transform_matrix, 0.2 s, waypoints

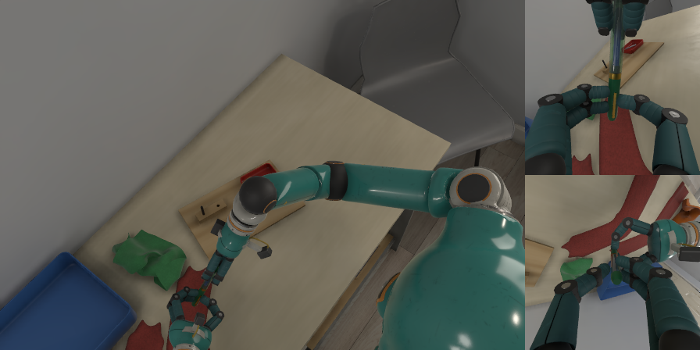R 515 113 964, 24 48 -84, -27 87 42, 8, tips 0 -12 146, 12 13 146, -12 13 146. L 539 153 891, 41 -85 -34, -88 -27 -40, 7, tips 0 13 129, 12 -11 130, -12 -11 130. Base. Camera 182 417 2010, 29 -46 -84, -88 -48 -4
right matrix: -0.931 -0.272 0.242 0.515 -0.128 0.866 0.483 0.113 -0.341 0.418 -0.842 0.964; gripper: 0.008; thumb: 0.000 -0.012 0.146; index: 0.012 0.013 0.146; middle: -0.012 0.013 0.146
left matrix: -0.249 -0.877 0.410 0.539 -0.459 -0.266 -0.848 0.153 0.853 -0.399 -0.337 0.891; gripper: 0.007; thumb: 0.000 0.013 0.129; index: 0.012 -0.011 0.130; middle: -0.012 -0.011 0.130
base: 0.000 0.000 0.000

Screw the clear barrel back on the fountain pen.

right matrix: -0.760 -0.602 0.246 0.516 -0.445 0.757 0.478 0.113 -0.473 0.254 -0.844 0.965; gripper: 0.018; thumb: 0.000 -0.018 0.146; index: 0.012 0.019 0.146; middle: -0.012 0.018 0.146
left matrix: -0.249 -0.877 0.410 0.539 -0.460 -0.266 -0.847 0.153 0.853 -0.399 -0.337 0.891; gripper: 0.000; thumb: 0.000 0.001 0.120; index: 0.012 -0.001 0.124; middle: -0.012 -0.001 0.125
